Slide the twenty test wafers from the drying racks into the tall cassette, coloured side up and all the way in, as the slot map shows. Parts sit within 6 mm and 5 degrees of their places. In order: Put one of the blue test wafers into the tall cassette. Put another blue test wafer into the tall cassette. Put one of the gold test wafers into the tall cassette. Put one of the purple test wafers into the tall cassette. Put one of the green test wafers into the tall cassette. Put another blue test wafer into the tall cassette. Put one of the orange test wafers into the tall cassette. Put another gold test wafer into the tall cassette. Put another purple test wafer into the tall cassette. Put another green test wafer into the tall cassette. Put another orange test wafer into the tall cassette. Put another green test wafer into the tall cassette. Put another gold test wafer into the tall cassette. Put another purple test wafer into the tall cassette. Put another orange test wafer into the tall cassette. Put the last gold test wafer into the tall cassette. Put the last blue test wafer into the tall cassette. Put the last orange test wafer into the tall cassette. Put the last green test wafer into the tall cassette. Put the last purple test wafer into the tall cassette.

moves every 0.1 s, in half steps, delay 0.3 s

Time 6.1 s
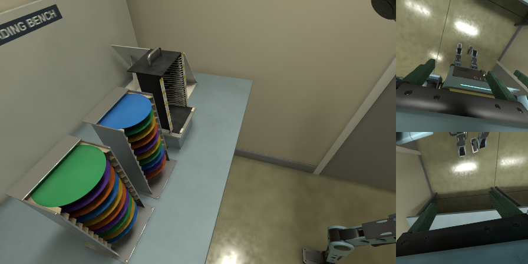C547 R621564342500600500481500402110e635541411 L603539276500600500519500598110e602522209

hold
B502498499
B507494498
B513489497
B520484495
B527478493
B532473491
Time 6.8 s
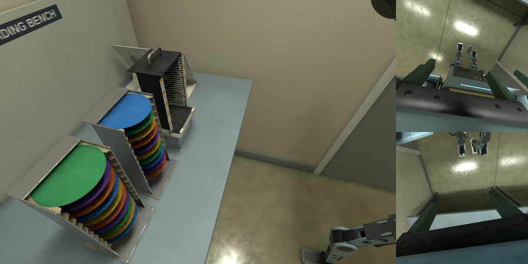C547 R620564344500600500480500402110e633541414 L602539278500600500519500598110e599522212

B537470490
B540467489
B542465489
B543464488
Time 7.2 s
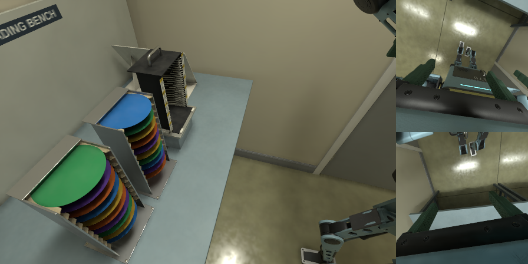C547 R610564359500600500478500402110e625541428 L590539294500600500522500598110e586522227

B544463488
B544464488
B542465489
B539468489
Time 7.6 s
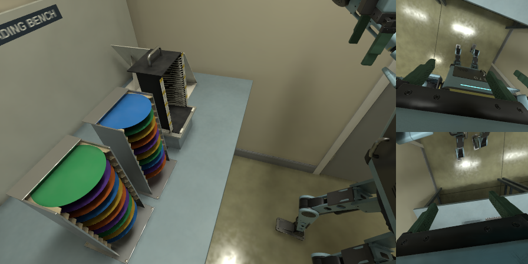C547 R597564381500600500474500403110e615541449 L575539316500600500525500597110e569522249

B535471490
B530475492
B525479493
B519484495
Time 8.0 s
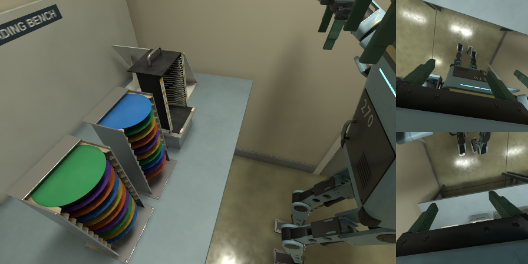C547 R586564401500600500471500404110e606541468 L561539337500600500529500596110e553522270

B512490497
B505496498
hold
hold
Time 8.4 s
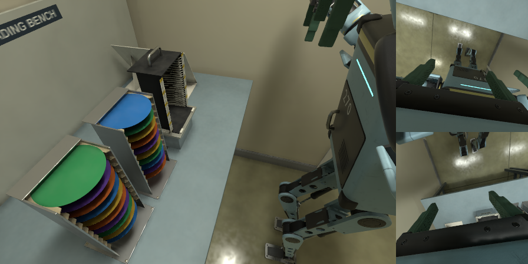C547 R580564411500600500470500405110e602541477 L555539348500600500530500595110e547522280

hold
hold
hold
hold
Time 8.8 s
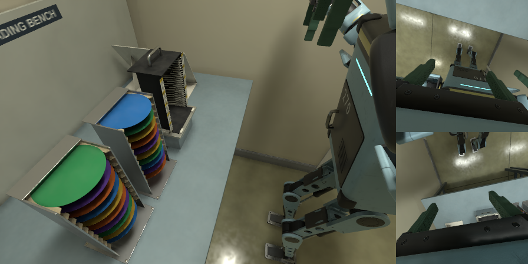C547 R581564411500600500470500405110e602541478 L555539347500600500530500595110e546522281

hold
hold
hold
L499502503501500497500
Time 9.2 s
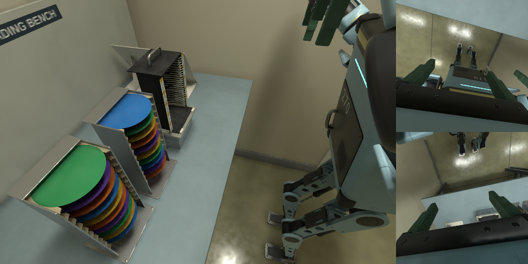C547 R581564411500600500470500405110e602541478 L555539348500600500530500595110e546522281

L499504504
L498506507505498496500
L499510509506498494500
L499512511508498491500e484518501
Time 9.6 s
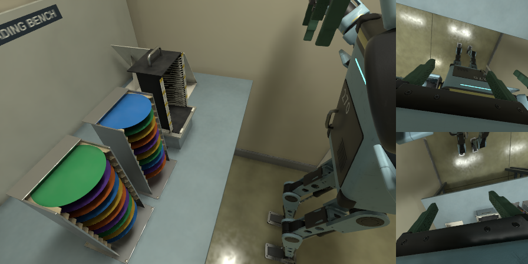C547 R580564411500600500470500405110e602541478 L555540348501600501530499595110e545522281

L498514513508496491500
L497514518509496489500e480524502
L500516519510496486500
L500518519512494484500e477532499
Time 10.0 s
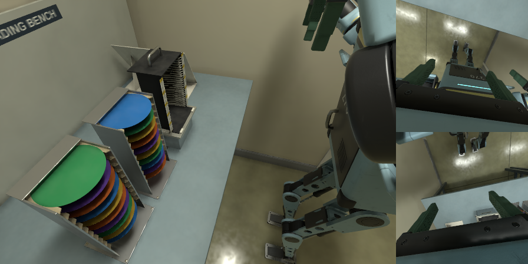C547 R581564411500600500470500405110e602541478 L555542351506600506528492596110e543526281

L498518520514492483500
L498518521515492481500e474542498
Re504494499 L501514523517492480500
L498520526517490476500e470552497
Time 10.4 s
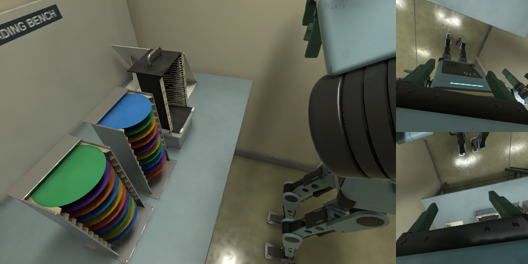C547 R581565411500600500470500405110e602541478 L554546354516598514523483596110e539530281

Re512488498 L504506526520488477500e477546495
L498522526516486472500
L497512524518486469500
L495512525517484467500
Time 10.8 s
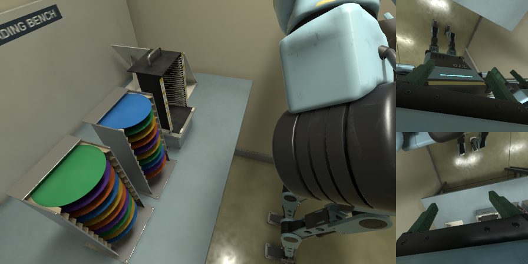C547 R580564411500600500470500405110e601541478 L554549360530592527513468594110e534539280

L493514525516482465500
L491510524518480463500e479588500
Re498500501 L488508521517480461500e482600502
L482512522518478457500e491598492
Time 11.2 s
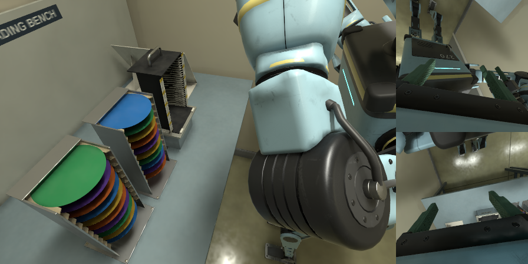C547 R581564411500600500470500405110e602541478 L554552365545578542493456589110e529549277

L471524522517476453500e495598483
L469514516515476453500e497590482
L472500511515476455500e502578480
L469500508515474453500e507576477
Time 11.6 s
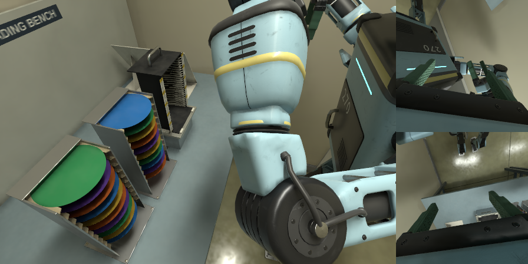C547 R580565411500600500470500405110e602541478 L550554370558553561462451578110e525571275

L462506506514474452500e513580475
L456504499514474452500e519576473
L450508495514472450500e525574471
L447514492511472448500e528574470
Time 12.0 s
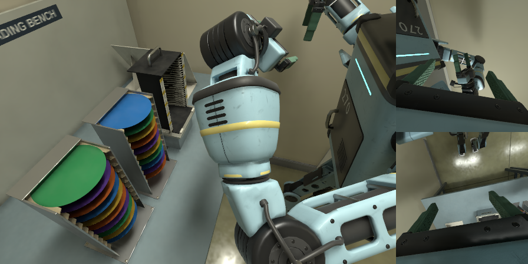C547 R581564411500600500470500405110e602541478 L543554372558525577433462563110e527588270

L443514486512472450500e533570471
L440518481512472450500
L438524476511472448500e542562466
L435528472511472448500
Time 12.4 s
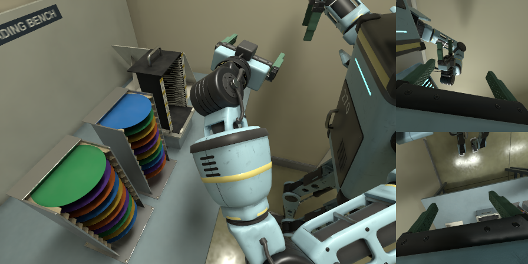C547 R581564411500600500470500405110e602541478 L531557370545497589411487544110e533603264

L433534467512472450500e549556468
L435536460512472452500
L438544457512472452500e554546466
L439546452510472453500
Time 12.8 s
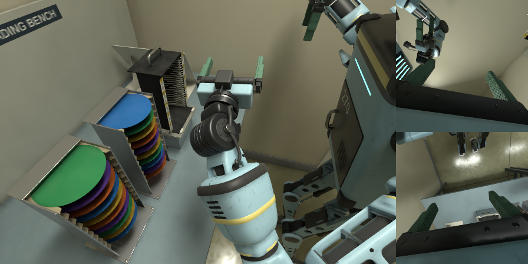C547 R580564411500600500470500405110e602541478 L517563364520477595405520525110e542615256

L440550450510472453500e556534466
L445550444511472457500
L450556442511474457500
L456556439510474459500e556516466
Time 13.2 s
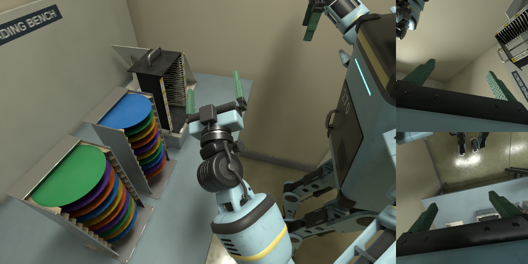C547 R581564411500600500470500405110e602541478 L504572353489468594415551508110e554623248

L459556437511472461500
L463556436510472465500
L469554436511474467500
L473554435511476467500
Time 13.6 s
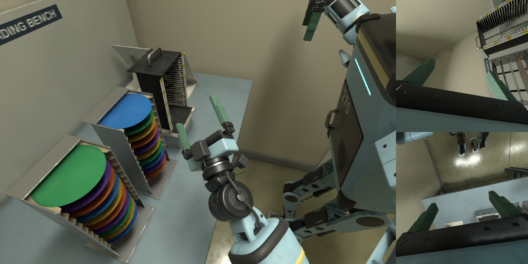C547 R580564411500600500470500405110e602541478 L494585340461468586434575498110e567627241

L478552436509476470500
L482550436508476472500
L487548439509476474500
L492544442507476477500e538484475
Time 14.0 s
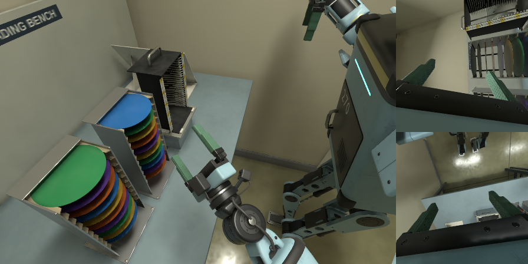C547 R581564411500600500470500405110e602541478 L488596326439474574455589494110e578627234

L495542443508478479500
L498538446507480481500
L498536448507480481500e527478479
L500530452507480483500
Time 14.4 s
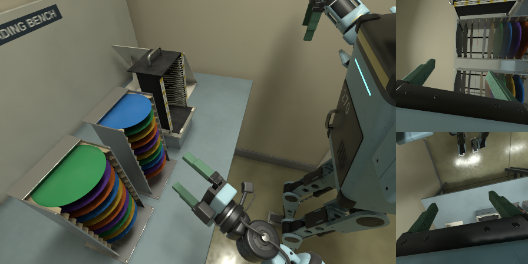C547 R581564411500600500470500405110e602541478 L486606313423482561473596493110e587624229

L503528455506482486500e522480485
L503526457505484488500e520480485
L504524461505486490500
L504522465505486490500e515482489
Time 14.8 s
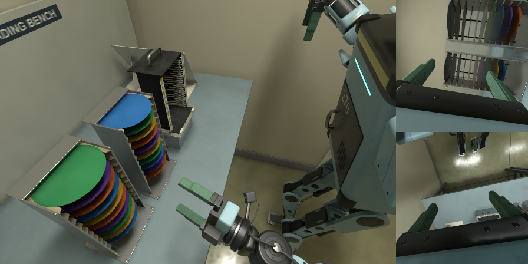C547 R580564411500600500470500405110e602541478 L486612303414489550485599495110e591621226

L505516469503486491500
L506514473502488493500
L505516475504490492500e510488493
L504510478503492495500
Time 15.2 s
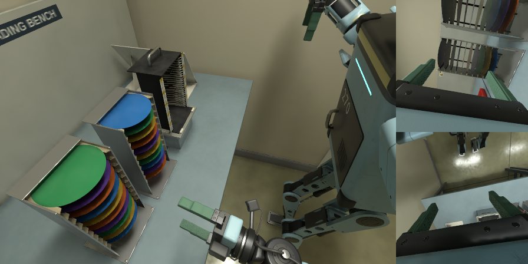C547 R581564411500600500470500405110e602541478 L487617295409495540493600497110e596617223

L505508482501494496500e506486492
L504510486503494495500
L503506489e503492495
L501502491502496499500
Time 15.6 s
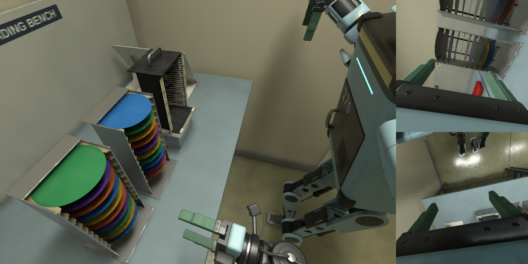C547 R580564411500600500470500405110e602541478 L488620290406499534498600499110e598614221

hold
hold
hold
hold
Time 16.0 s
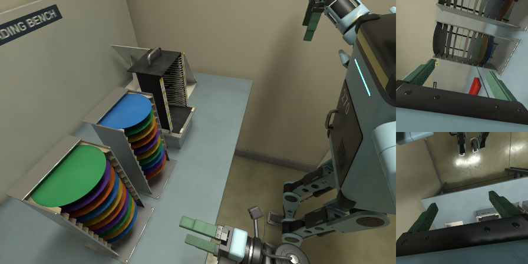C547 R581564411500600500470500405110e602541478 L489621288405500531500600500110e599613220

hold
R499502496497502499500
R497506490495502497500
R498508486491504499500
R496510480489506497500
R495512477484508497500
R493516471482512495500
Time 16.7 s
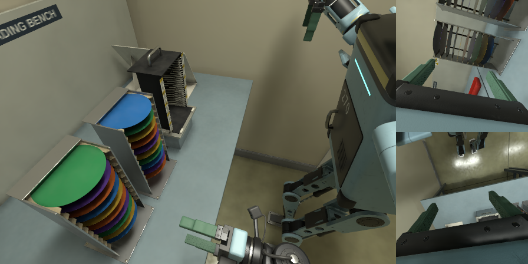C547 R580565410501600498469498405110e601542478 L489621288405500531500600500110e599613220

R493516464479514492500e499512504
R491516459476514491500
R490514455472516490500
R489518453471520488500e494524508
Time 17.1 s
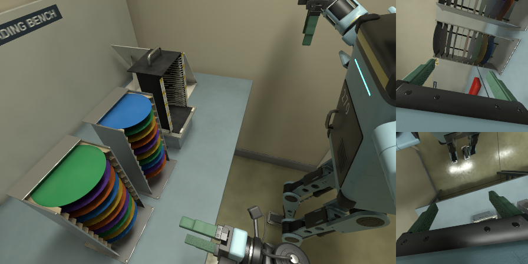C547 R579568404503599485461488409110e600545479 L489621288405500531500600500110e599613220

R488512449469522487500
R487508445465524484500e497522509
R484506442463526482500
R480504443462528480500e497528509
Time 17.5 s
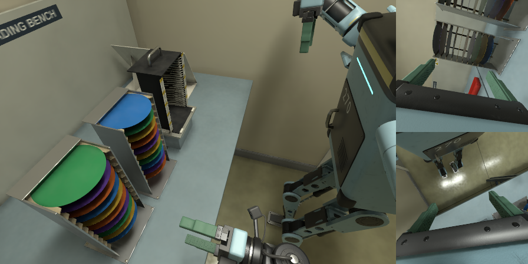C547 R577571394508593465448474419110e599549480 L489621288405500531500600500110e599613221

R478498444459530477500
R472494446458534473500
R467492449457534471500e499532509
R462488453457536470500
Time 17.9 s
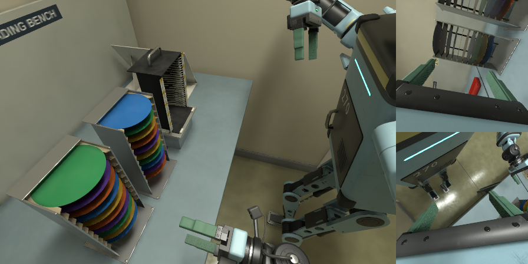C547 R573572382511579439429463440110e598555482 L489621288405500531500600500110e599613220

R458486459456538468500
R454486466456538466500
R448486474454538462500e500536508
R442486483454538460500
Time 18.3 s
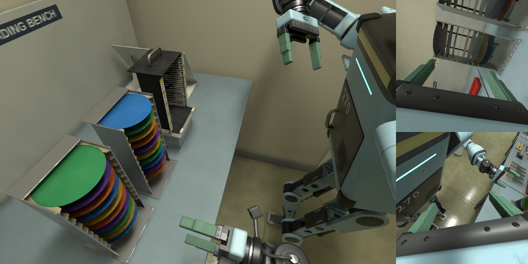C547 R566570371506553416409468473110e597563483 L489621288405500531500600500110e599613220

R437488493454540460500
R434492502454540460500
R432498511454540460500 L502500499
R429504520454540460500
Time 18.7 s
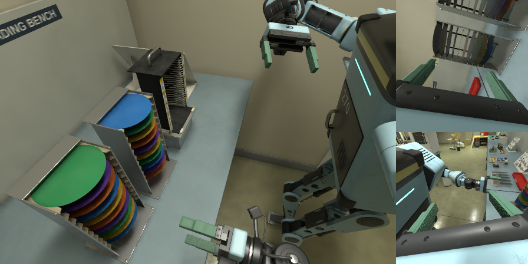C547 R556568366493527404401489504110e597569485 L489621288405500531500600500110e599613220

R428510531454540460500
R431518541456540461500
R433526548456540461500e510534505
R438532555457540463500
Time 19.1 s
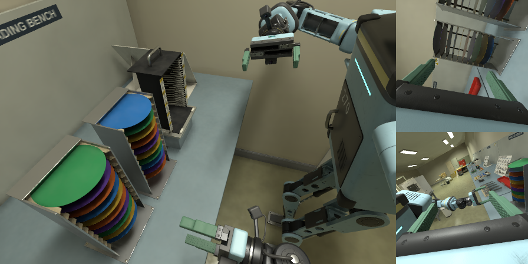C547 R541567368468499405408525531110e598576486 L489621288405500531500600500110e599613220

R444538562458538465500e511532503
R450546566459538469500
R458550568461538470500e509528501
R465556568464538472500e509522501
